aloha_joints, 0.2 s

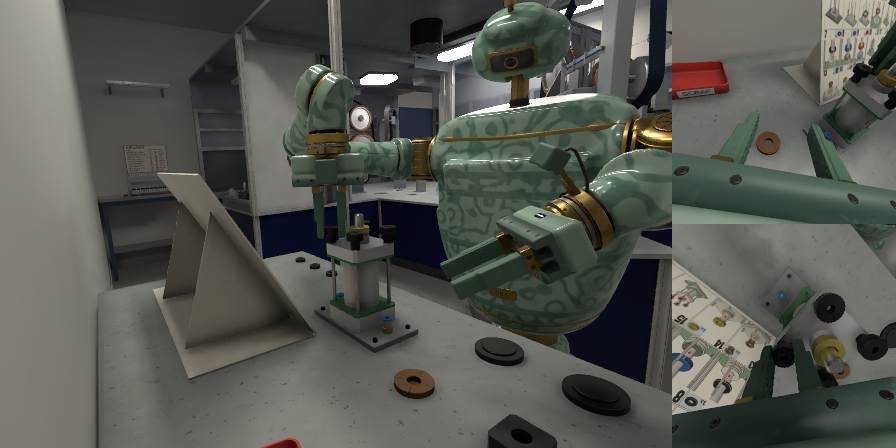R joints 106 27 -75 93 -136 134 152, 527 -118 1012, 1 0 -100, -70 71 0, 22. L joints 70 59 -61 129 66 -47 -142, 532 111 985, 60 -67 -44, -74 -67 0, 57. Torso joints 236. Base. Camera 893 317 1125, -64 -74 -18, -75 66 -5
[1.226, 1.025, -1.057, 2.252, 1.158, -0.817, -2.470, 0.51, 1.847, 0.478, -1.310, 1.618, -2.380, 2.343, 2.645, 0.20, 0.236, 0.000, 0.000, 0.000]

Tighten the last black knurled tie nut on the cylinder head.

[1.227, 1.025, -1.057, 2.253, 1.158, -0.817, -2.470, 0.51, 1.846, 0.479, -1.311, 1.619, -2.380, 2.343, 2.645, 0.29, 0.236, 0.000, 0.000, 0.000]
